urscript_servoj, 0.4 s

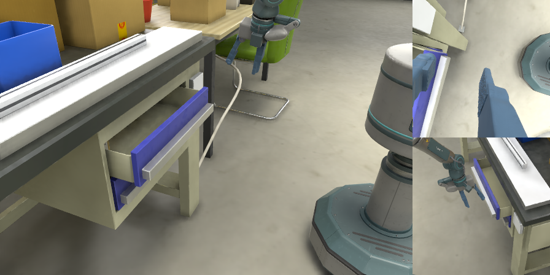R joints 70 39 106 -27 35 -48, 162 -540 187, -22 -15 -96, -3 99 -14, 69. Torso joints 80. Camera 1140 -294 535, -79 -33 -52, -39 92 1
servoj([1.2173, 0.6753, 1.8461, -0.4690, 0.6062, -0.8438])
rq_move(59)
set_torso([0.080])

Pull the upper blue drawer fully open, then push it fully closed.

servoj([1.0653, 0.7568, 1.8864, -0.9662, 0.5870, -0.2460])
rq_move(99)
